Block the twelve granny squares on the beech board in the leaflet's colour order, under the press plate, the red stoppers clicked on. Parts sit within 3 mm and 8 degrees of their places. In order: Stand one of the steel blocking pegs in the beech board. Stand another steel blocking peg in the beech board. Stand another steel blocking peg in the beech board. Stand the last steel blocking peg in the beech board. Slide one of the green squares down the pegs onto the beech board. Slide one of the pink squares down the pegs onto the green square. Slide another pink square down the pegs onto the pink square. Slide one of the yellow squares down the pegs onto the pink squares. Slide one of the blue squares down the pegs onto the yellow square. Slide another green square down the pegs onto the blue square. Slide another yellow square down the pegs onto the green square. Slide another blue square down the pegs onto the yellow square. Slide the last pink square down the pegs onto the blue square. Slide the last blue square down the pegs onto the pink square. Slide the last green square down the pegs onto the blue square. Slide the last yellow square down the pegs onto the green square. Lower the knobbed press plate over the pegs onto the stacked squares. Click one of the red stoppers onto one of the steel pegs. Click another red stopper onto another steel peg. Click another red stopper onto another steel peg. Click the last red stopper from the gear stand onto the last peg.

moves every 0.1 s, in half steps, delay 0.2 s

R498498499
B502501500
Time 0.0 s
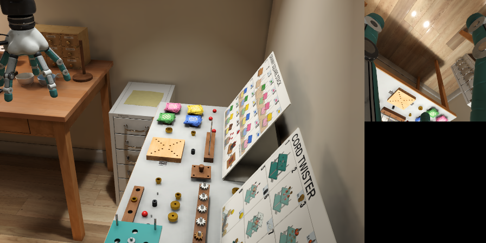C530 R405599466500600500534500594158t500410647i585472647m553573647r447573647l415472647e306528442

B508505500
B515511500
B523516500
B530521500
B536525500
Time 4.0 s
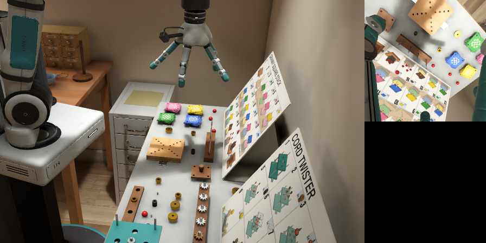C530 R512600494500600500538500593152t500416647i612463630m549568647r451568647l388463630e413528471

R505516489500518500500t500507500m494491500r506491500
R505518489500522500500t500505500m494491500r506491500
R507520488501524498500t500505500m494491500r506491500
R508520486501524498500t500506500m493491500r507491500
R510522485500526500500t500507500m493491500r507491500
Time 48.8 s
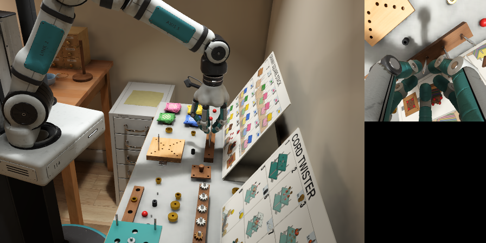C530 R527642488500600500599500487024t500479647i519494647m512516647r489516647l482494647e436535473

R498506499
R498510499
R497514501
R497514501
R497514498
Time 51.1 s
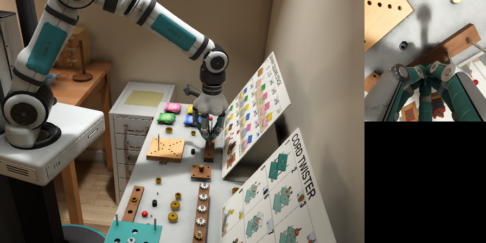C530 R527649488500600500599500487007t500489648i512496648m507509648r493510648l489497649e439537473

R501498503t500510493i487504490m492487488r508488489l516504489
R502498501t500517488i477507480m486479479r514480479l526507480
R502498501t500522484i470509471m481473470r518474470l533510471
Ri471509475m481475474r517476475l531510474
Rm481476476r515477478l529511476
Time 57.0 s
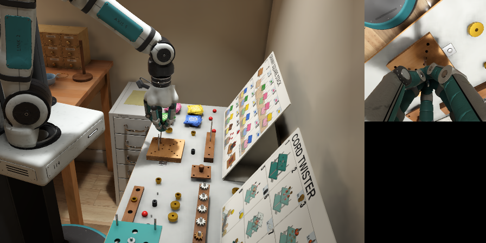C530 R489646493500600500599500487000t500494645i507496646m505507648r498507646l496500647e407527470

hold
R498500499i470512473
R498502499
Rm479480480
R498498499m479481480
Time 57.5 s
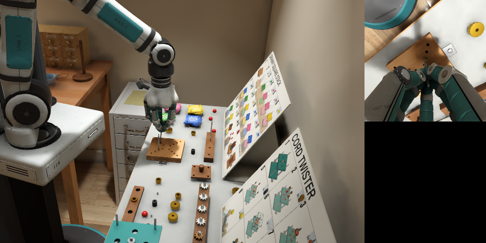C530 R489647493500600500599500487000t500494645i507496646m505507648r498507646l496500647e407527470

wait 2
Ri470512472
Rm479481481
hold
Rm479482481
hold
R499496497
hold
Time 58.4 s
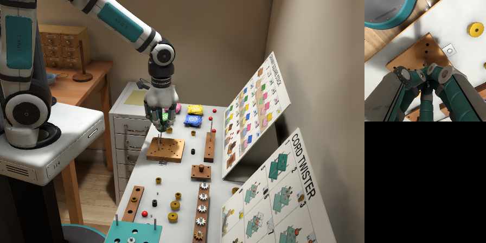C530 R489647493500600500599500487000t500495645i507496646m505508648r498507647l496500647e407527470

R501496498
R503498499
R501500498i469512472
R499502497
Rm479483482
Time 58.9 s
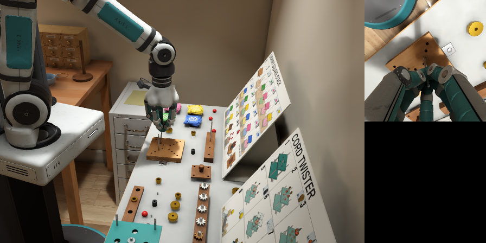C530 R489646493500600500599500487000t500495645i507496646m505508648r498507647l496500647e408527470

R498500499i469512471
R498500499
hold
R498502499
hold
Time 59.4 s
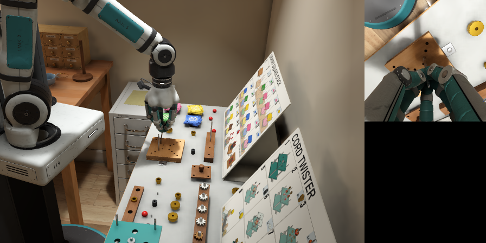C530 R490647493500600500599500487000t500495645i507496646m505508648r498507647l496500647e408527470

R498498499r516474476
hold
hold
hold
hold
Ri469512470
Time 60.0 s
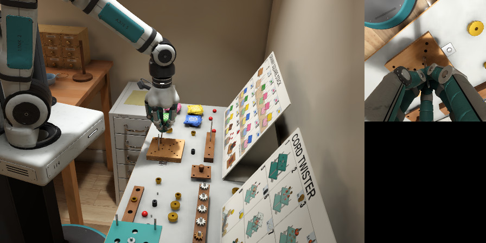C530 R490647493500600500599500487000t500495645i507497646m505508648r498507647l496500647e408527470

hold
R498500499
hold
R497500501
R496500500
R494502499
R492502497i468512470
R491502499
R493504500
R491504499i468512469
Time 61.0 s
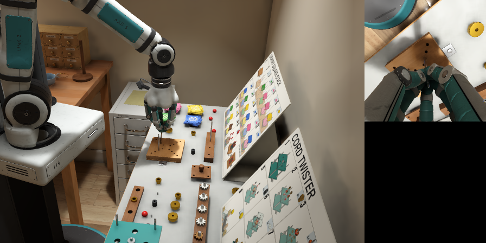C530 R489647493500600500599500487000t500495645i507497646m505508648r498507647l496500647e407527470

R498498499500500500500
R501500498
R501502498
hold
hold
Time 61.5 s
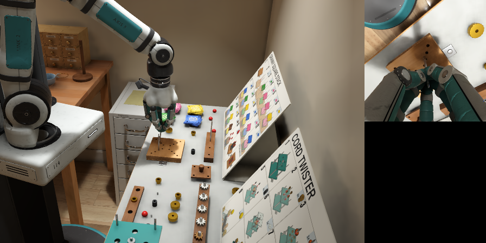C530 R489647493501600500599499487000t500495645i507497646m505508648r498507647l495500647e407527470

hold
R498498499
R498496499
R498496499499500497500
R497496498499500494500
R494496499497500489500
R493498500497500486500
R493498500498500485500
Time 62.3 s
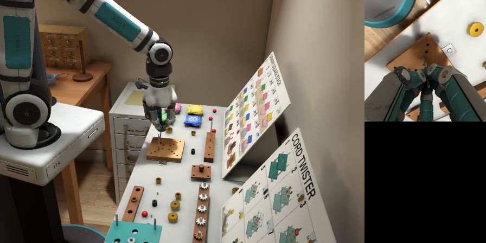C530 R488646493505600499599495487000t500495645i507497646m505508648r498507647l495500647e404527469

R493498500497500486500
R496498500497500489500
R498500499498500492500
hold
R498498499
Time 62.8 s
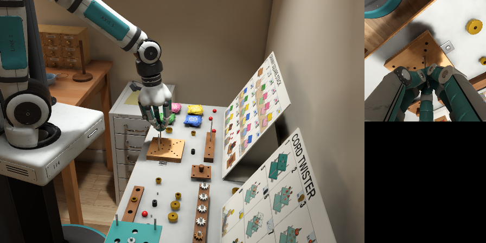C530 R488646493516599496598484488000t500495645i507497646m505508648r498507647l495500647e399526467

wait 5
R499500497
hold
hold
hold
hold
R498500499
hold
R498502499
hold
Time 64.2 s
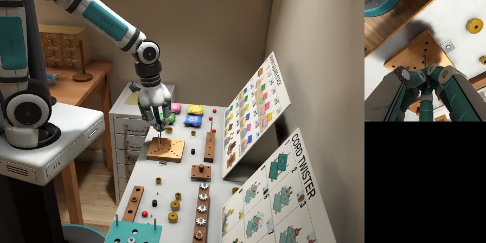C530 R487646493516599496598483488000t500495645i507497646m505508648r498507647l495500647e398526467

R499502497
hold
R498502499
hold
R497502501
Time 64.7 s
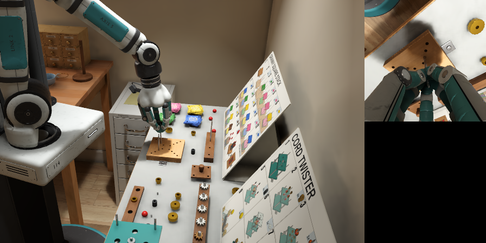C530 R488647493516599496598483488000t500495645i507497646m505508648r498507647l495500647e399526467

R498502499
R498504499
R500504500
R500504500
R499504497
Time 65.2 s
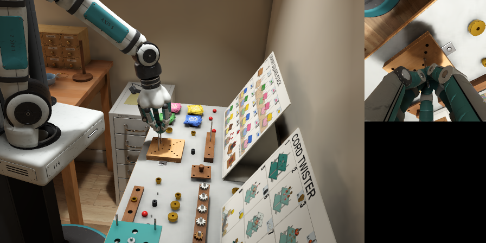C530 R487648493516599496598483488000t500495645i507497646m505508648r498507647l495500647e400526468

hold
R499502497
R499504497
hold
R498502499
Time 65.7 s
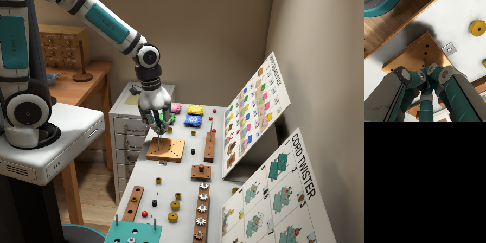C530 R488650493516599496598483488000t500495645i507497646m505508648r498507647l495500647e401526468

R498502499
R498502499
R498502499
hold
R499504497
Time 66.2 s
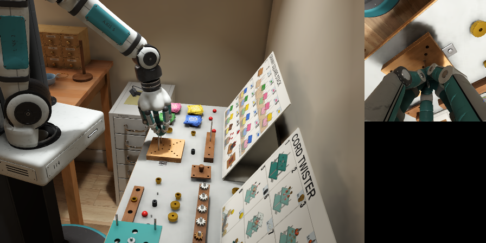C530 R488650493516599496598483488000t500495645i507497646m505508648r498507647l495500647e401526468

hold
R498498499
hold
hold
hold
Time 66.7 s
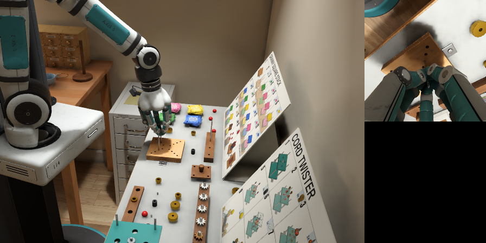C530 R488650493516599496598483488000t500495645i507497646m505508648r497507647l495500647e401526468

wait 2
R498500496
R499498494t500514491i475509479m484486487r512480483l523506483
Rt500505497i491503494m494495496r505493495l508502495
Rt500499500i501500500m501500500r500501500l499500499
hold
